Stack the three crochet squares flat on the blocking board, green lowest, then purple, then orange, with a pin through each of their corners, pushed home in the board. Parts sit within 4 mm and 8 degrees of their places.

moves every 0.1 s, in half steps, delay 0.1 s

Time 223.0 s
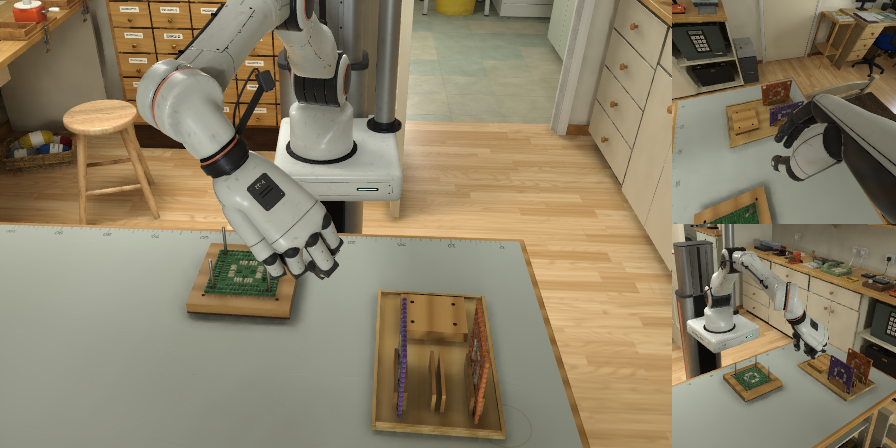C534 R489644443514590541573518434024t521544677i534589678m509589678r486557594l470556584e476578536

R541494483479472500500
R540496485478474499500
R540498485477474501500
R541498483478474502500
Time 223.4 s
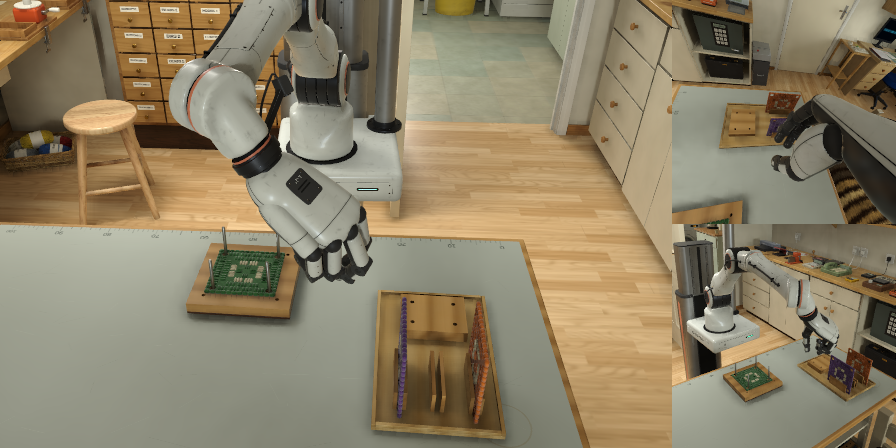C534 R497644438506596527585510449024t521544677i534589678m509589678r486557594l470556584e480578535

R543498480479474500500
R543498480478474499500
R544498481477474501500
R544498481477474501500
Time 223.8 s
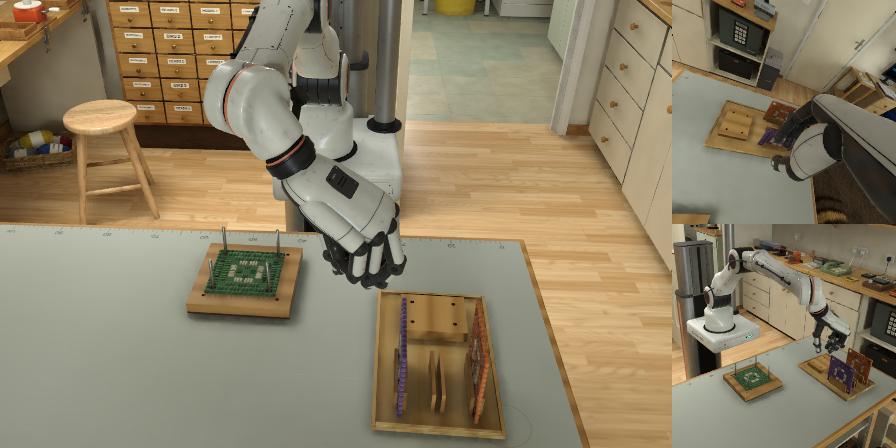C534 R507644433501599512594503466024t521544677i534589678m509589678r486557594l470556584e484579534

R545498476477474501500
R544502474477476501500
R547512471477478501500
R546524470479482500500
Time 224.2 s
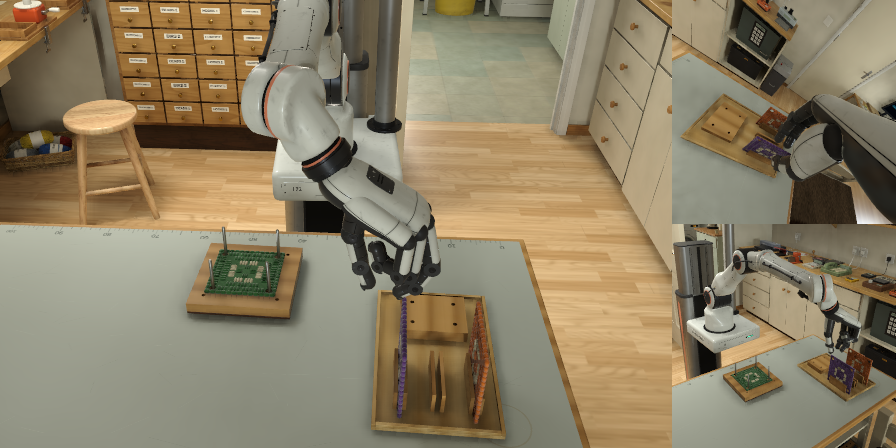C534 R517645426498600494599501485024t521544677i534589678m509589678r486557594l470556584e489580533

R528536481488490498500
R510542494
R501528503
R501508503500500500500
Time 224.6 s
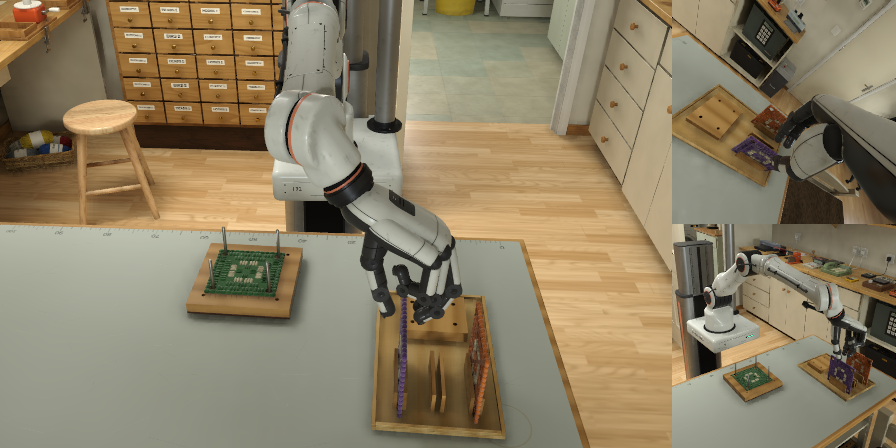C534 R523653422500599487600499491024t521544677i534589678m509589678r486557594l470556584e491582531

hold
hold
R496500503
hold
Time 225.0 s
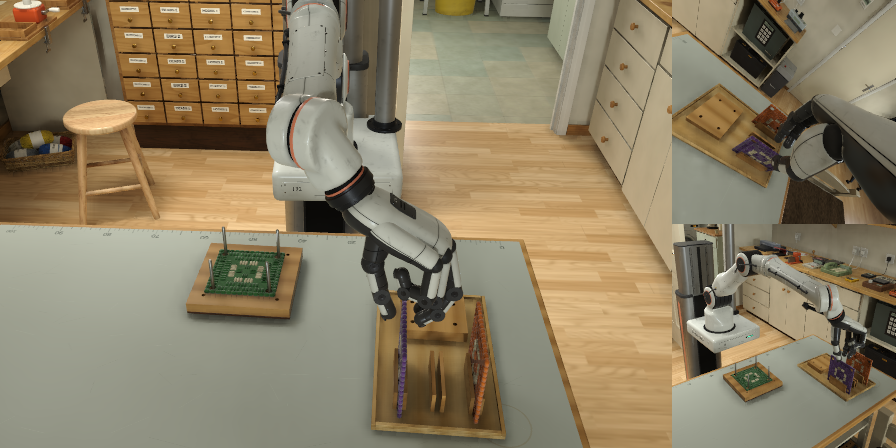C534 R523653422499599487600500491024t521544677i534589678m509589678r486557594l470556584e491582531

hold
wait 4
R497504501
R498512499
R498522499
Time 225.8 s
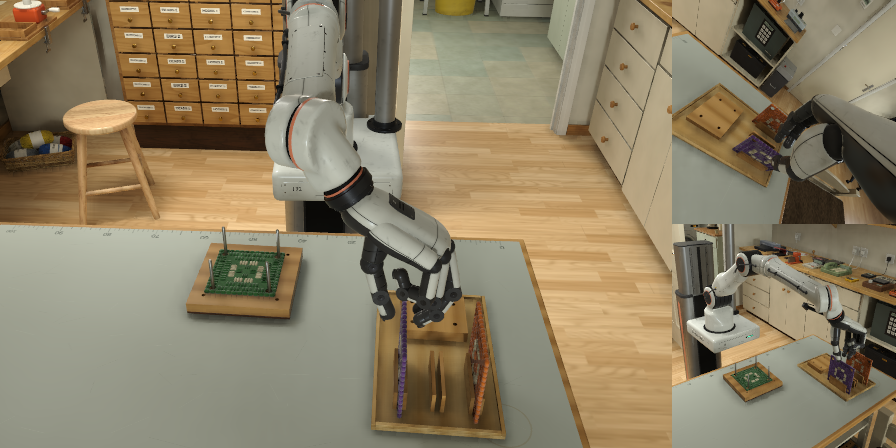C534 R522654422499599487600500491024t521544677i534589678m509589678r486557594l470556584e491582531

R500526500
R502528501
R500526500
R499522502
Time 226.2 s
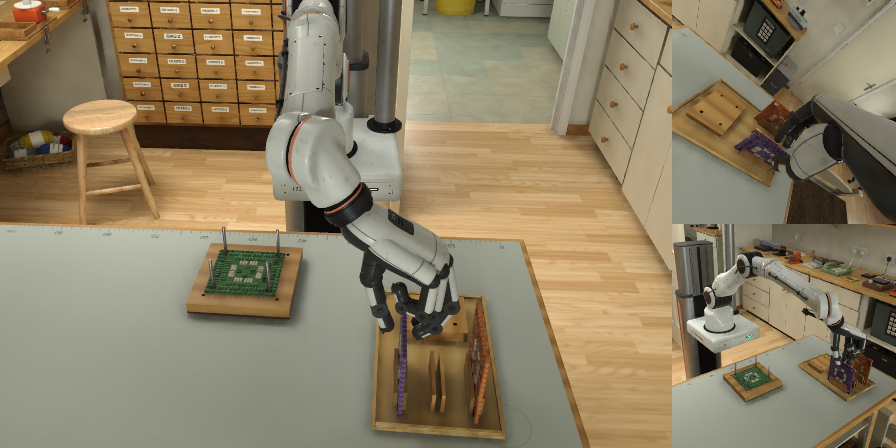C534 R523659421499599487600500491024t521544677i534589678m509589678r486557594l470556584e491583530

R496516503
hold
R499500502
hold
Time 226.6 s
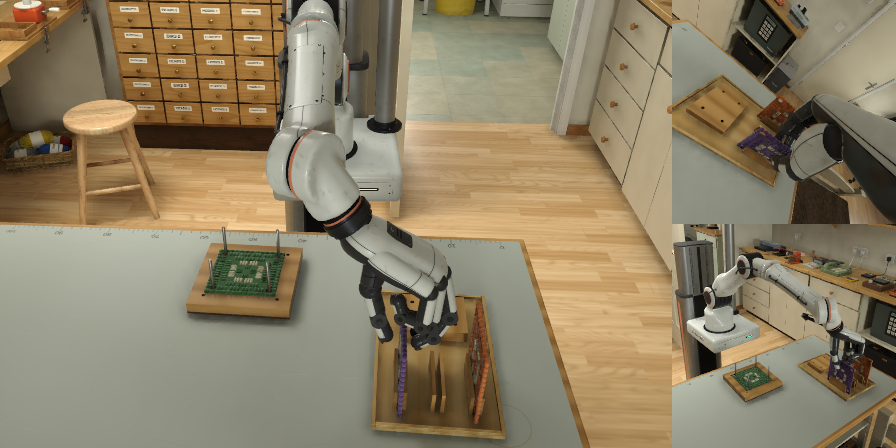C534 R522663421499599487600500491024t521544677i534589678m509589678r486557594l470556584e491584529

hold
R499498502t501504500i500496500m500497500
Rt501506500i500494500m500495500
Rt500506500i500494500m500495500
Rt500506500i500494500m500495500
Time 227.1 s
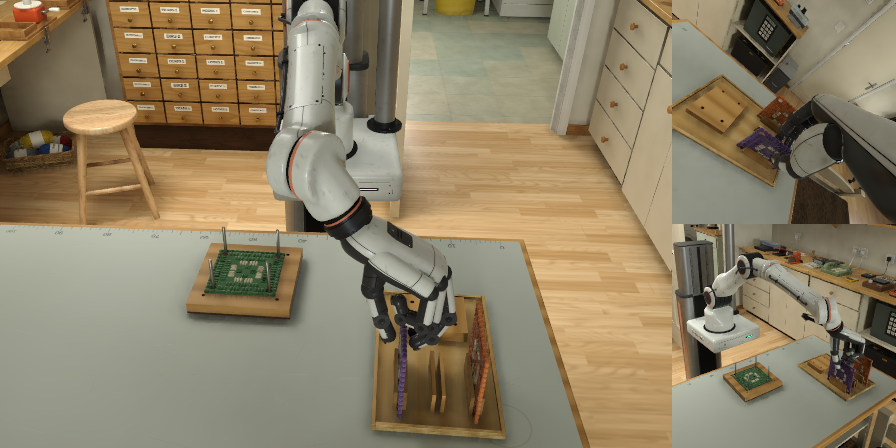C534 R522663421499599487600500491015t522549677i534584678m509585678r486557594l470556584e491584529

Rt500505500i500494500m500495500
Rt500505500i499494500m500495500
Rt500506500i499498500m500495500
Rt500501499i499499499m500494500
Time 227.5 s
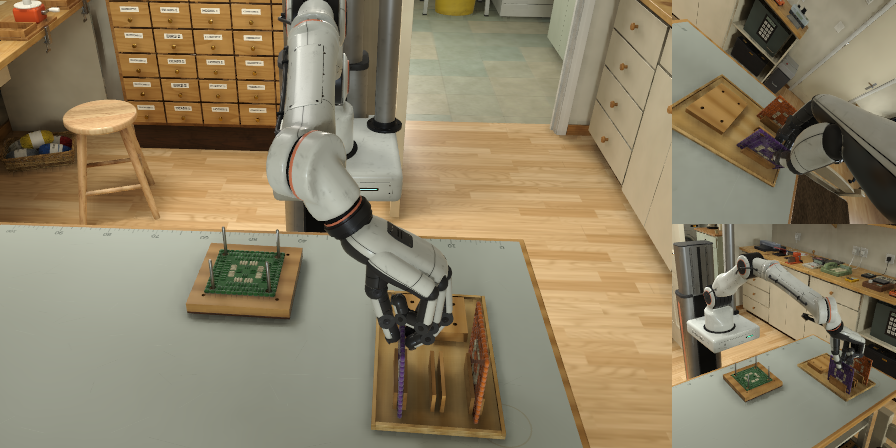C534 R523663421499599487600500491004t521553677i534579679m509580678r486557594l470556584e491584529

Rt501508497i499493498m500497498r500500499l500500499
Rt501516494i498489497m499494496r500500496l500500496
Rt502523492i498488496m499492495r500500496
Rt502522492r500500496l501501496
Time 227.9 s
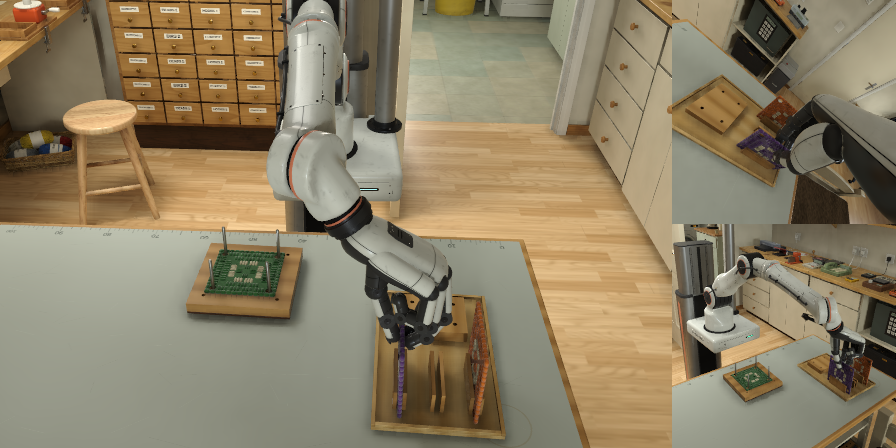C534 R523663421499599487600500491002t521554677i534577679m509578678r486557591l470556582e491584529

Rr500500496l501501496
Rr500501496
Rr500501496l500501497
Rr500501496l500501497
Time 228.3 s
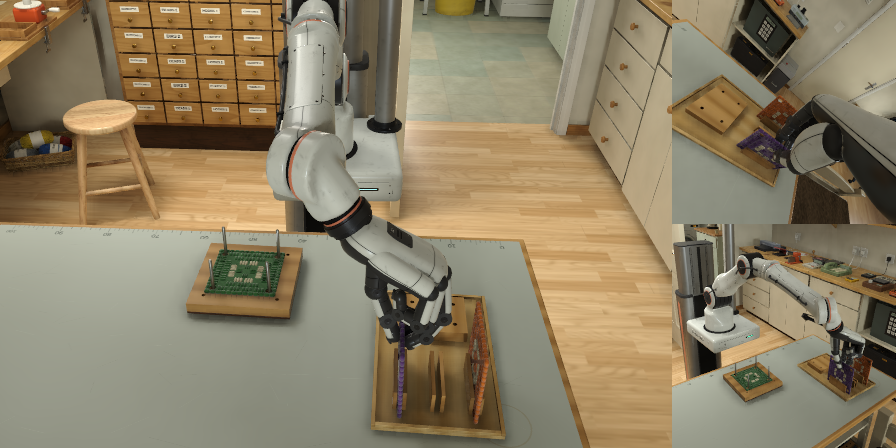C534 R523663421499599487600499491001t522555677i534578679m509578678r486558586l470557577e491584529

hold
Rr500501496l500501497
R498494504
R498488504
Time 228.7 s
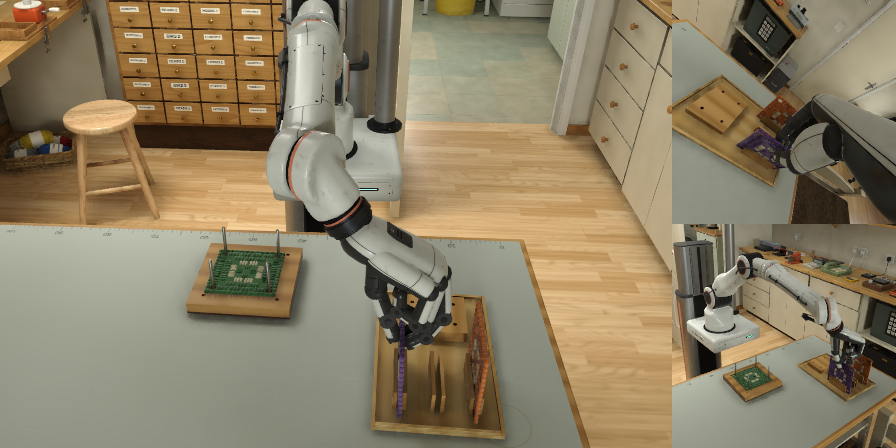C534 R523663421499599487600499491002t522555677i534578679m509578678r486559581l470559573e491584529

R499480502r499502499l500501499
R499474502
R501470503
R501466503
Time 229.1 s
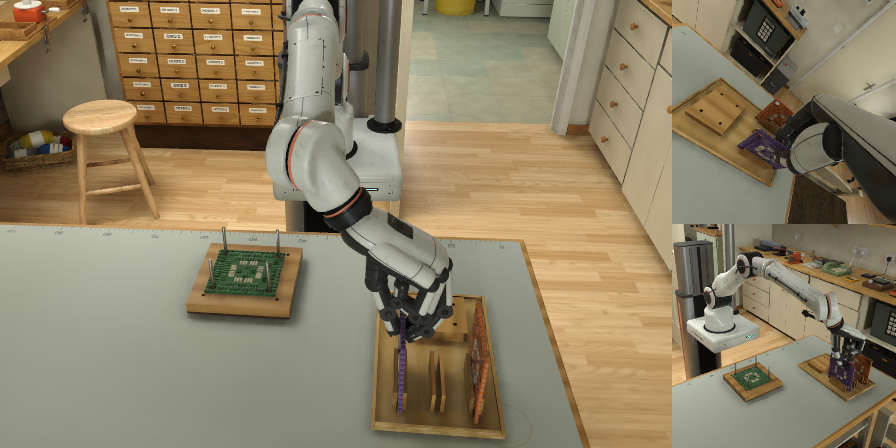C534 R523659421500599487600499491001t522555677i534578679m509578678r486560580l469560572e491583530

R500460504
R499454506
R501452512
R503450520498500499500
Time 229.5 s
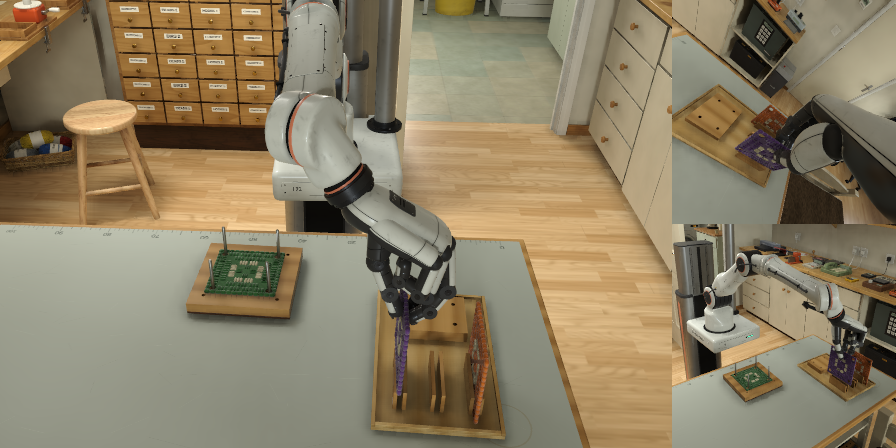C534 R523651422499599487600499491001t521555677i534577679m509579678r486560580l469560572e491582531

R506436535497500501500
R503424549
R495436556507504499500
R482462554517510498500
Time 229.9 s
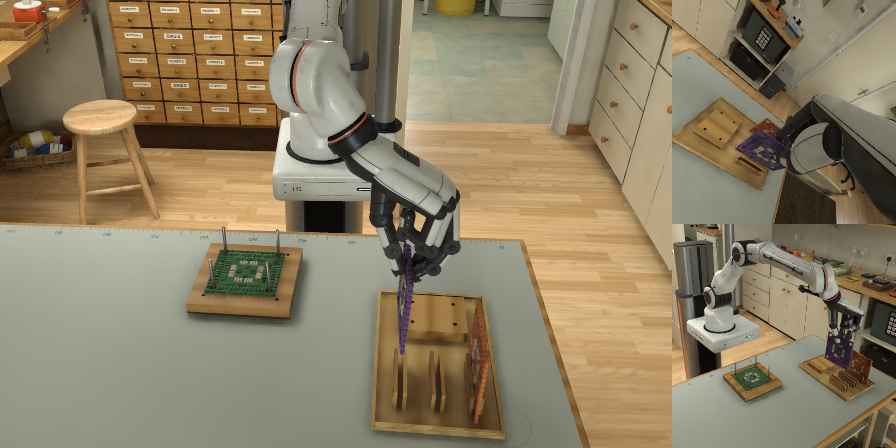C534 R524637430499599485600500491001t521555677i534577679m509579678r485560580l469560572e492573539

R469484540522516498500
R462494527524522497500
R456500522526526498500
R453500520524526497500
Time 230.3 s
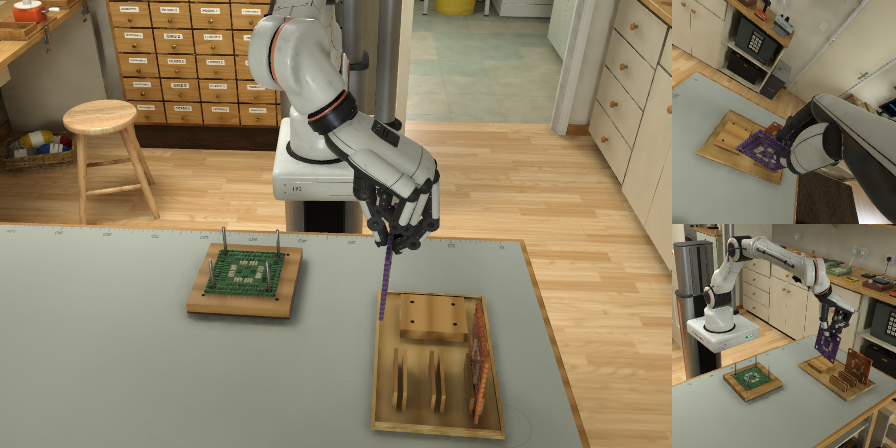C534 R517634438500600501597500477001t521555677i534577679m509579678r485560580l469560572e490569544

R455498521522528498500
R454498523522528498500
R456496522522526498500
R457496520522526498500
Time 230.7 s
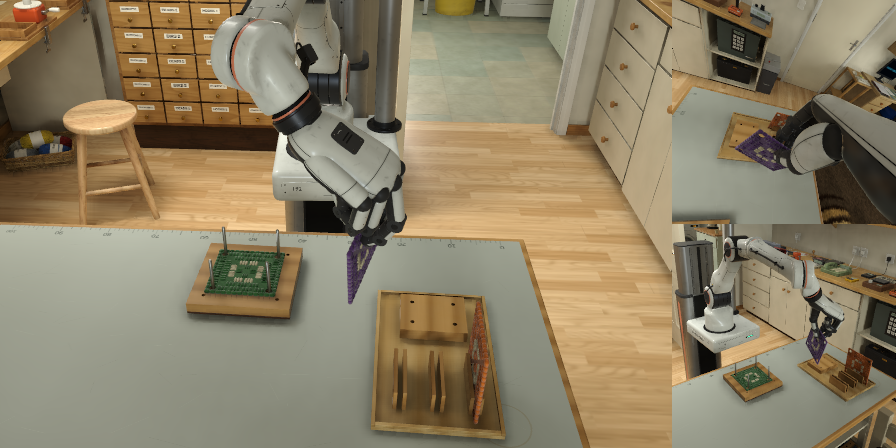C534 R507634444504598517591504458001t521555677i534577679m509579678r485560580l469560572e486569544

R457498520523526499500
R460500519523526499500
R464500519522526498500
R465498522522526498500
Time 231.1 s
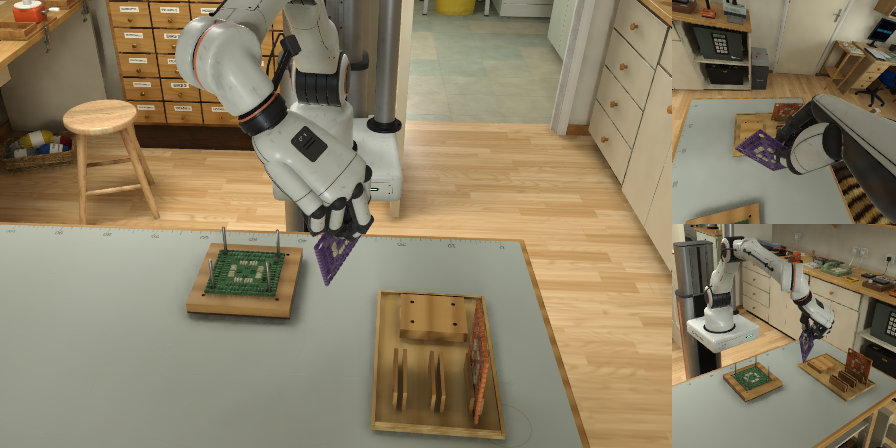C534 R499633448511594532580511441001t521555676i534577679m509579678r485560580l469560572e482569544

R464498524522526498500t502520493i497488495m499491495r500501499
R465498522522526498500
R467500523523524499500
R467502523523524499500
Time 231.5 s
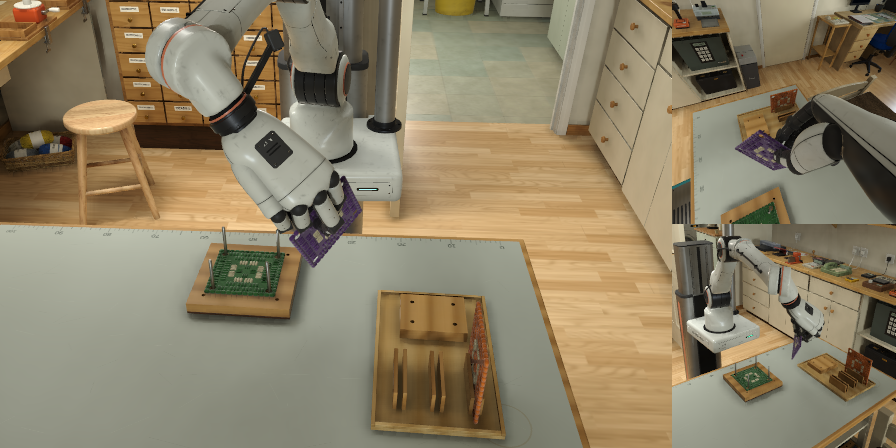C534 R491633454520587544567520429001t521555677i534577678m509579678r486561579l469560572e479569546

R470502522522526496500
R472500523522526496500
R471500525522526498500
R469502524522524498500
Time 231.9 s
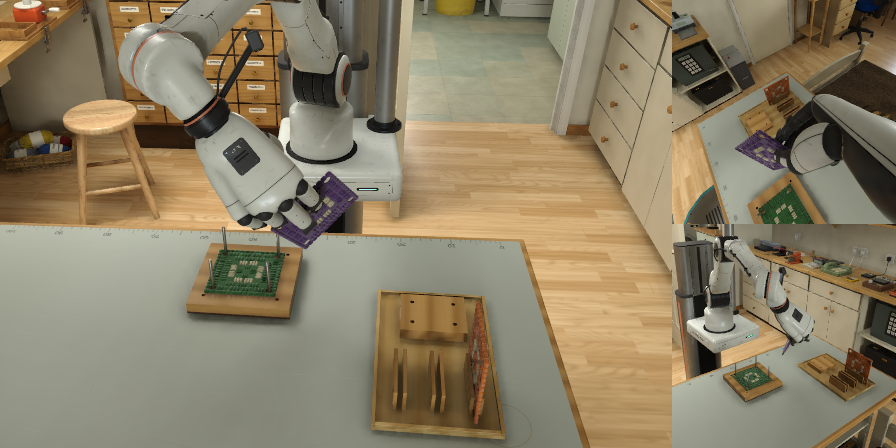C534 R485633459532578554553532421001t521555677i534577678m509579677r486561579l469560572e475569547

R468502521522524498500
R469506520524526497500
R471506521523526499500
R471506521522524498500
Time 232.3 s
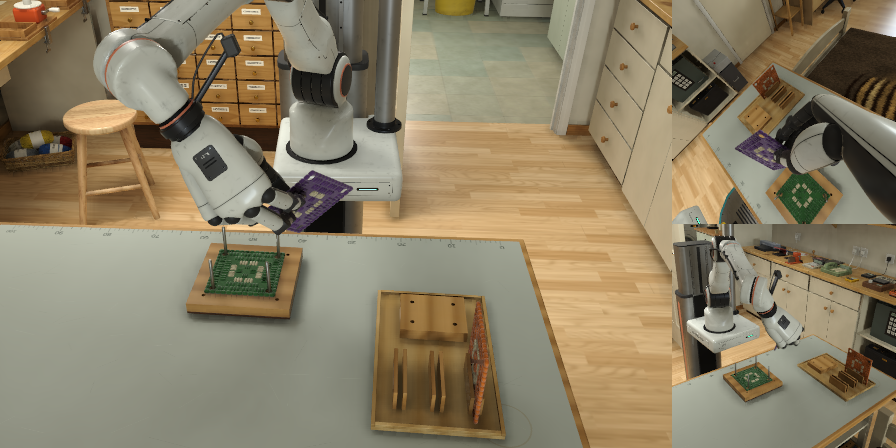C534 R479634464545567558537545419001t521555677i534577678m509579677r486561579l469560572e472569548

R469506520522526498500
R467508519522526498500
R467508519522524498500
R470508518522524498500
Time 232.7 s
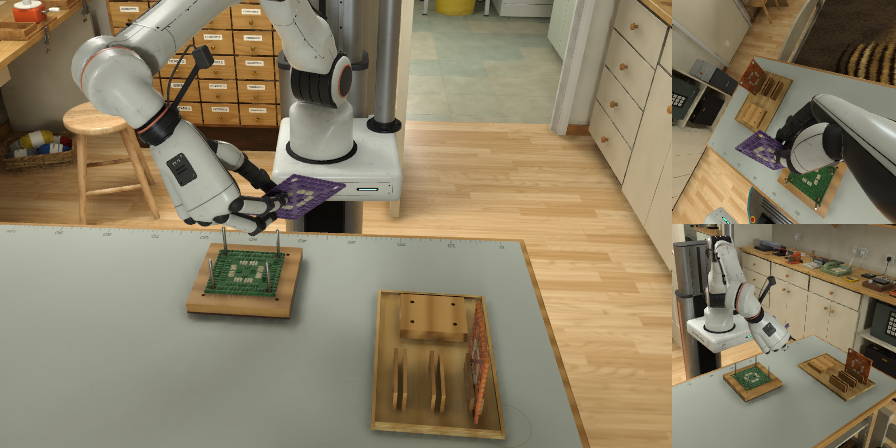C534 R473635468558557558522558421001t521555677i534577678m509579677r486561579l469560572e469569550

R470510518522526498500
R472512519522526498500
R471512521522526498500
R471512521522524498500
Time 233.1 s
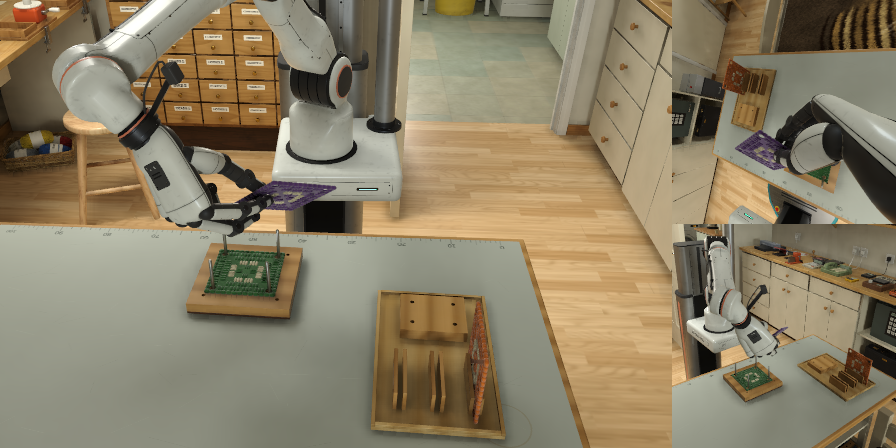C534 R467637471571546554508570429001t521555677i534577678m509579677r486561579l469560572e465569551

R471512521522524498500
R473514520522526498500
R472514522522526498500
R472514522522524496500
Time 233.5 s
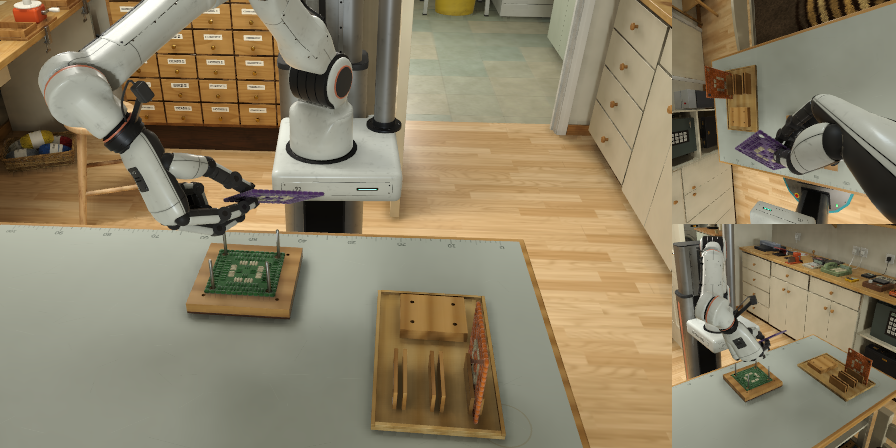C534 R462640475582536545496581441001t521555677i534577678m509579677r486561579l469560572e462569553

R473514520522524496500t504520493
R473516520524524497500
R474514522524524497500
R474516522522524496500
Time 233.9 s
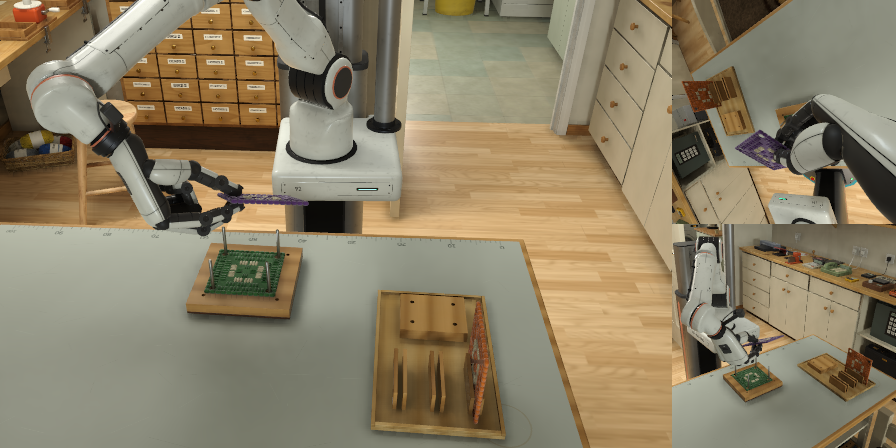C534 R456642478590527534489590458001t521555677i534577678m509579677r486561579l469560572e459570554

R475516525522524496500
R475518525522524496500
R478518524522524496500
R479522527522522496500
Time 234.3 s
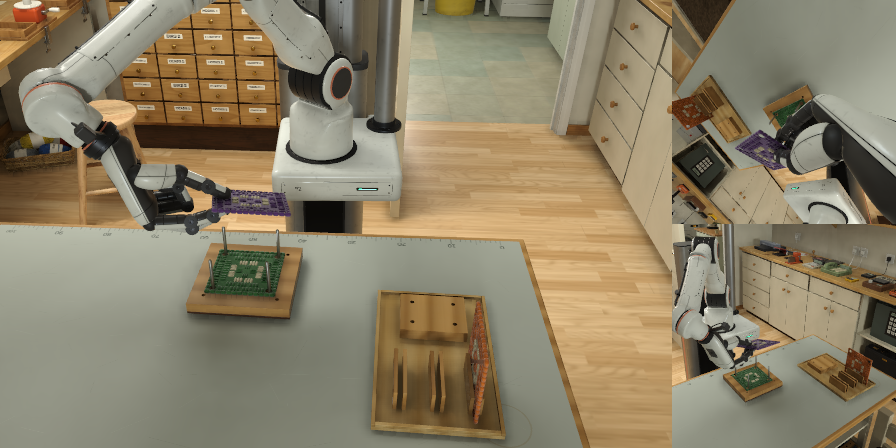C534 R450646482596519519486596477001t521555677i534577678m509579677r486561579l469560572e456570556

R481522526523522494500
R483526527523522494500
R493544521521516495500
R503562515514508496500
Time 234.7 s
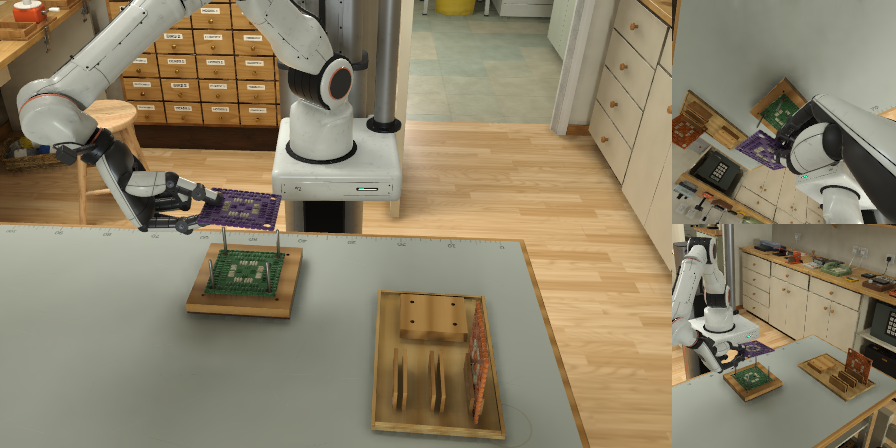C534 R446651487599513505487599497001t521555677i534577678m509579677r486561579l469560572e453570558

R503566506
R499554502
R499528502
R501508503
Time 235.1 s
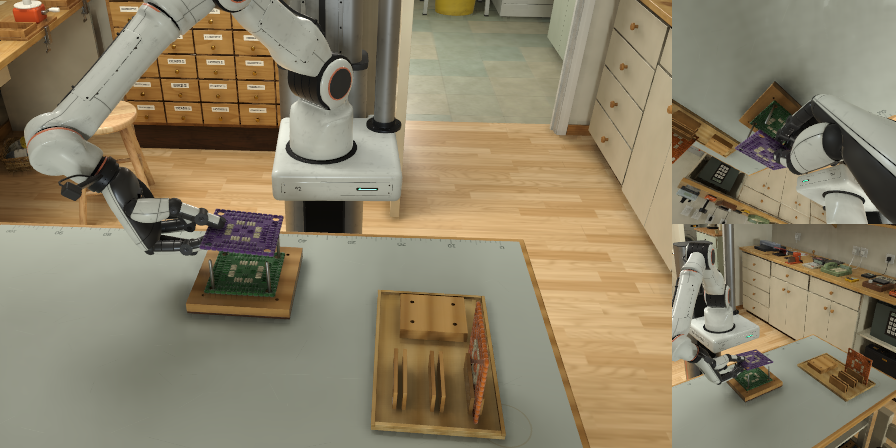C534 R446664488599510504490599501001t521555677i534577678m509579677r486561579l469560572e449575555

hold
hold
R502498501499500502500
hold
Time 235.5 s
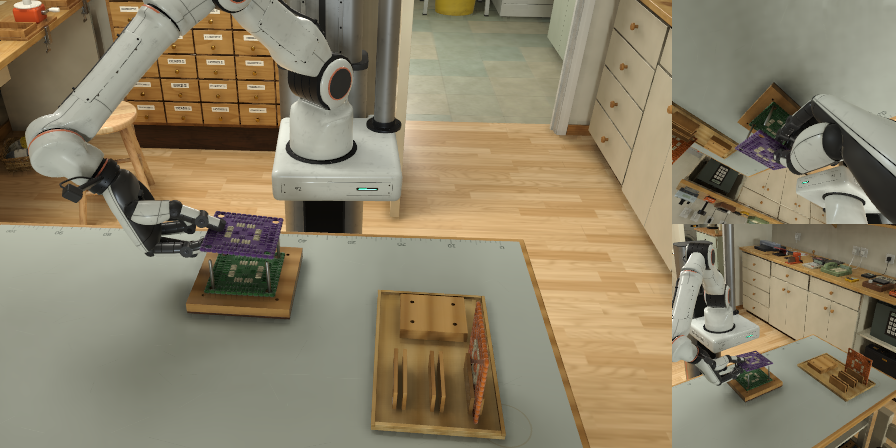C534 R446665488599511504489599501001t521555677i534577678m509579677r486561579l469560572e449575555

hold
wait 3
R504498502
hold
hold
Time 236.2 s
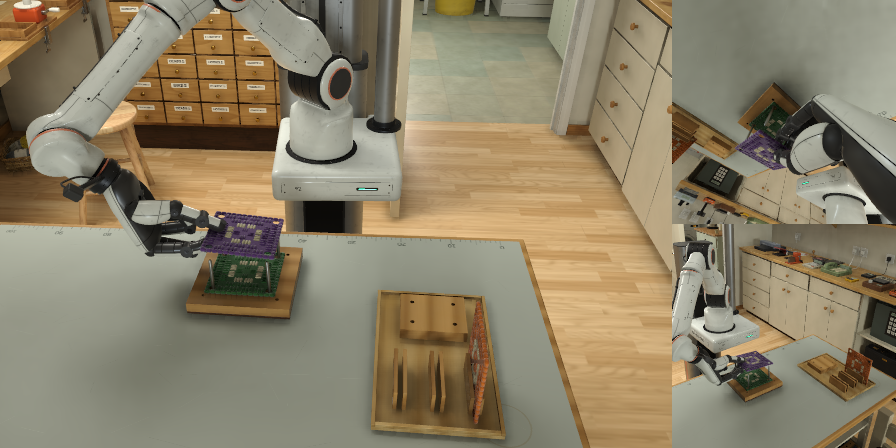C534 R447665488599512504488599501001t521555677i534577678m509579677r486561579l469560572e449575555

hold
R502502501
R500506500503502499500
R500508500
R499508502503502499500
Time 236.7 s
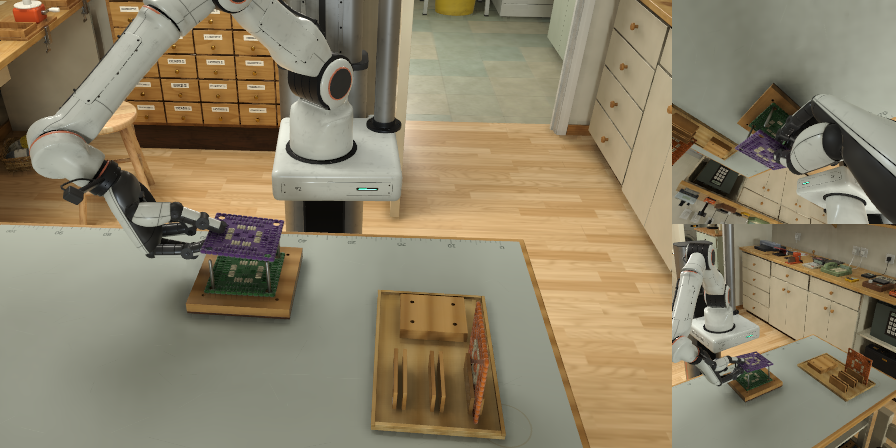C534 R447666487599511503489599502001t521555677i534577678m509579677r486561579l469560572e449575555

R502506501
R500502500502502501500
R500500500
hold
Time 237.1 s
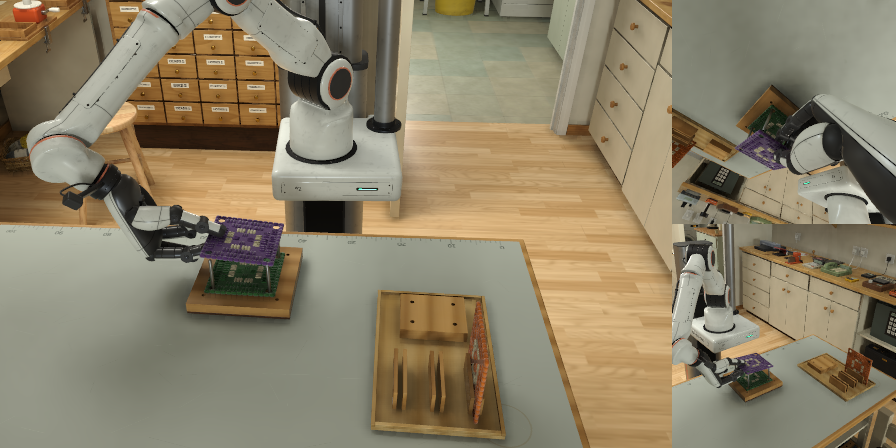C534 R446667487599511502489599504001t521555677i534577678m509579677r486561579l469560572e448576554

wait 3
R504498502
R503498504500498500500
hold
R501500503
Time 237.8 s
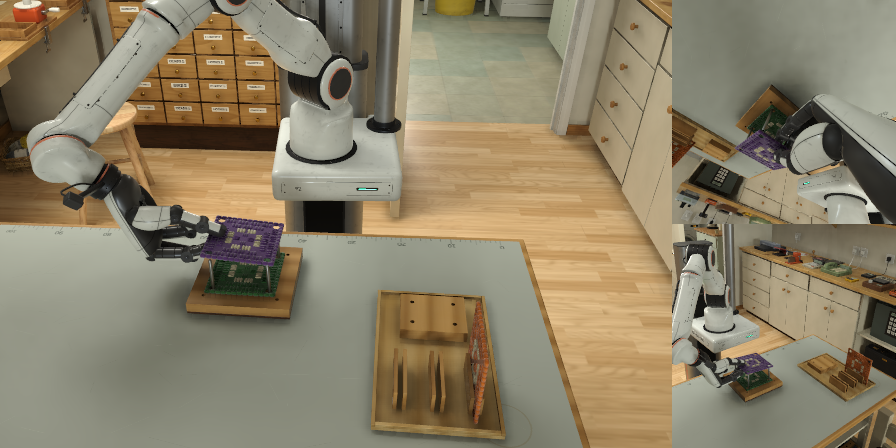C534 R446667487599511503489599504001t521555677i534577678m509579677r486561579l469560572e448576554

R501502503
R501504503
R501506503
R502508501
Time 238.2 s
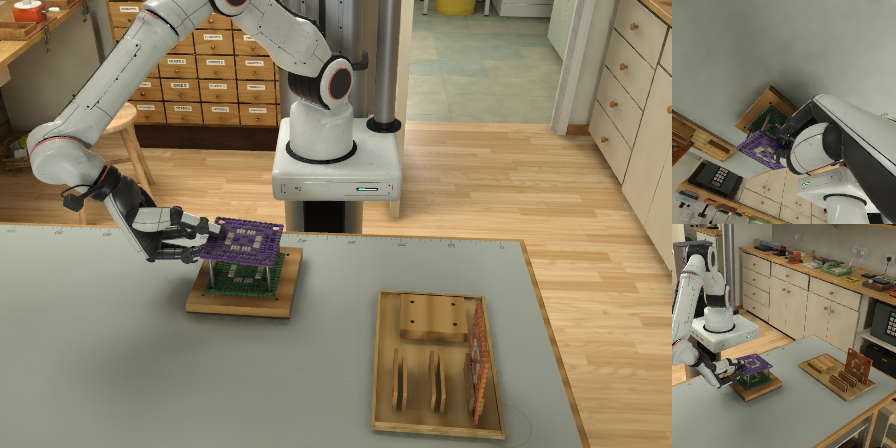C534 R446668487599511503489599504001t521555677i534577678m509579677r486561579l469560572e448576554

R502508501
R502506501
R502506501
R504508502
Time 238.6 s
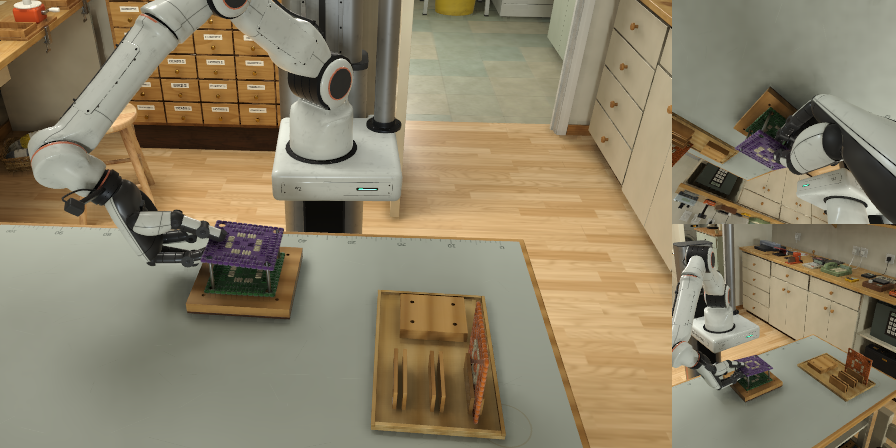C534 R446670487599511503489599504001t521555677i534577678m509579677r486561579l469560572e447577553

R503508504
R501506503
hold
hold
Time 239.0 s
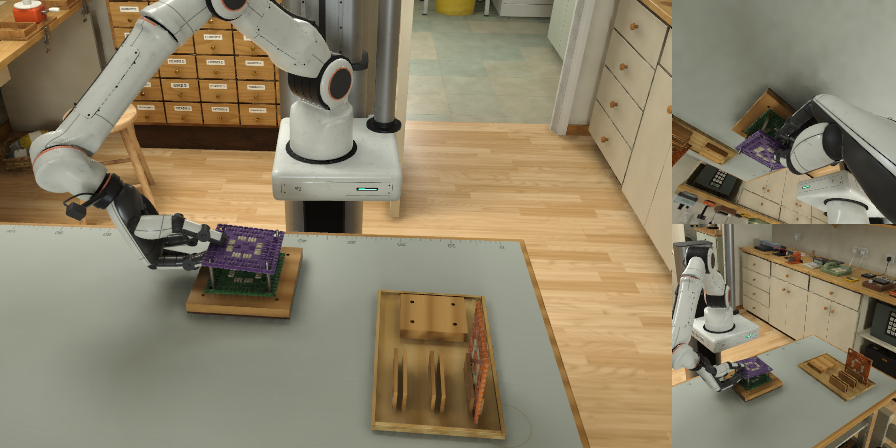C534 R447672487599511503489599504001t521555677i534577678m509579677r486561579l469560572e447578553

hold
R504500502502502505500
R504502500501502510500
R506502501501500512500
R505502503502500513500
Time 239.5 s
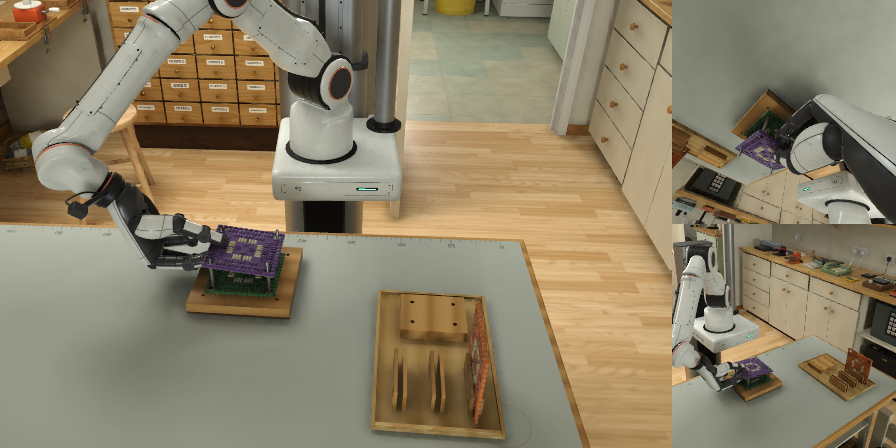C534 R447673487599515502485599505001t521555677i534577678m509579677r486561579l469560572e448576553

R504500502501500510500
R504500502501500507500
R502500501501500507500
hold
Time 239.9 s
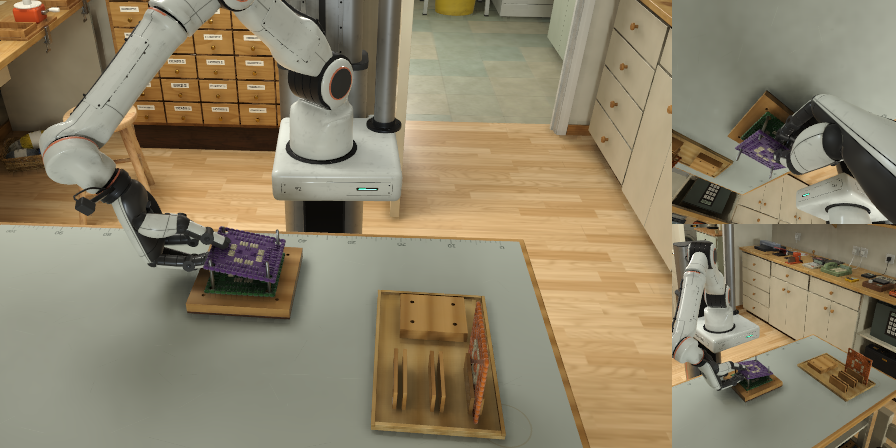C534 R447674487598522502478597506001t521555677i534577678m509579677r486561579l469560572e451574555

R502500501
R502500501
hold
hold
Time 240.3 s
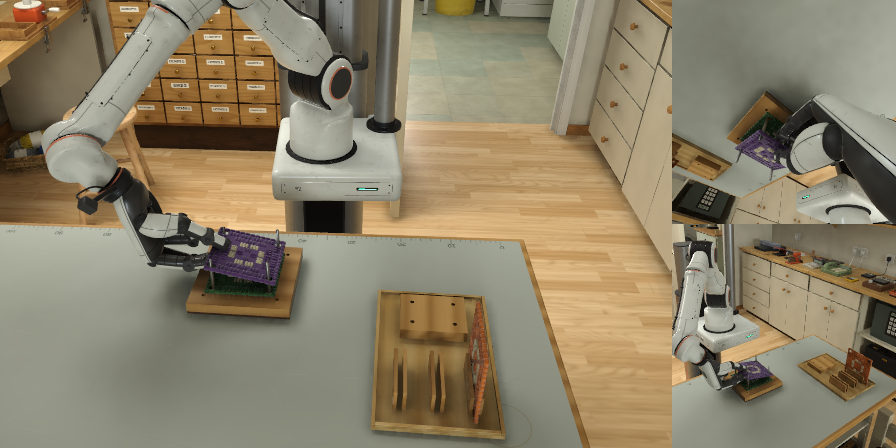C534 R447674487597523502476597506001t521555677i534577678m509579677r486561579l469560572e452573555

R500496500
R500494500t502515495i498491497m500493497
Rt501505499i499497499m500498499
Rt500499500i500501500m500501500
Rt500499500i500501500
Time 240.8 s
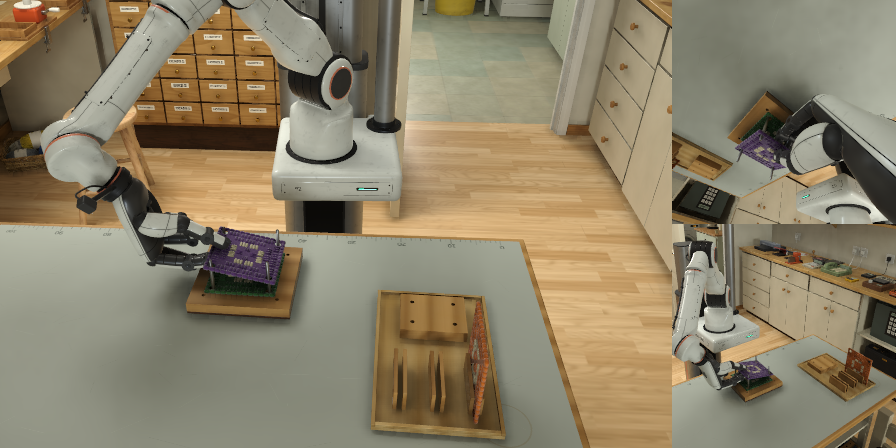C534 R447674487597523502476597506002t521555677i534577679m509579678r486561579l469560572e452573555

Rt500499500i500502500m500502500
Rt500499500i500502500m500502500
Rt500498500i500503500m500503500
Ri500502500m500501500
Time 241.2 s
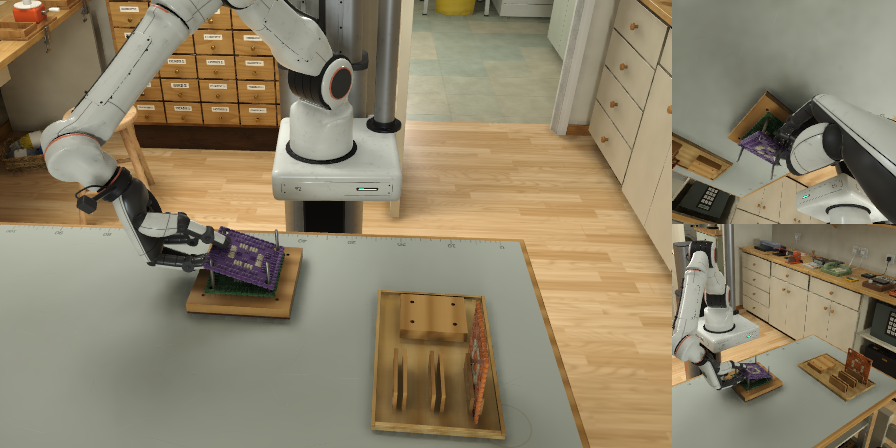C534 R447674487597523502476597506007t521552677i534580679m509581678r486561579l469560572e452573555

Rm500499500
hold
hold
hold
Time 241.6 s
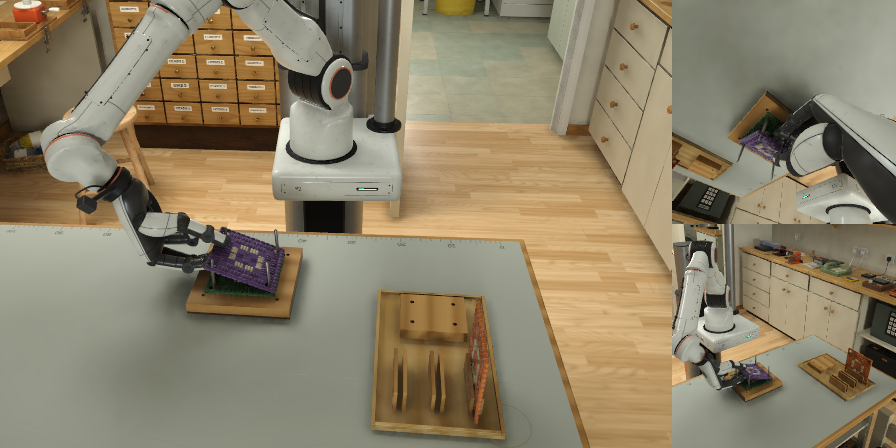C534 R447674487597523502476597506010t521551677i534582679m509582678r486561579l469560572e452573555

R496496503
R492496502
R489496503
R489498503
